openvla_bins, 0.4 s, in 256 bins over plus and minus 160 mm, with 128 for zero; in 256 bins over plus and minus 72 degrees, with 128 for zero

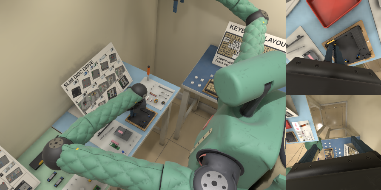R 211 -531 1395, 0 63 78, 44 -70 57, 110. L -57 110 1369, -17 61 77, 96 -6 26, 8. Camera 1978, 0 -63 -78

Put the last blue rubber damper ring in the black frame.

128 128 128 128 128 128 255 128 128 137 128 128 128 17
